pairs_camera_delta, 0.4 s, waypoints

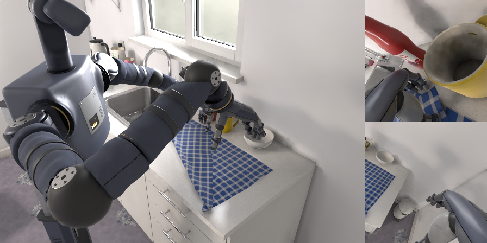R 130 44 722, 3 85 52, 88 -27 40, 96, tips 15 -12 123, 21 106 124, 4 106 125, -13 107 122, -28 104 102. L 138 26 1604, -11 85 52, -6 52 -85, 56, tips 15 -10 125, 21 -77 126, 4 -86 125, -12 -86 122, -28 -83 109. Camera 1789, -3 -85 -52

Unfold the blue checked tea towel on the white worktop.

R: position x=+0 y=+0 z=+0 | L: position x=+0 y=+1 z=+0 rotation rx=-0.2 ry=+0.0 rz=+0.1 grip=-9 thumb thumb_x=+1 thumb_y=-1 thumb_z=+0 index index_x=+0 index_y=+10 index_z=+0 middle middle_x=+0 middle_y=+9 middle_z=+0 ring ring_x=+0 ring_y=+9 ring_z=+0 little little_x=+0 little_y=+0 little_z=+0
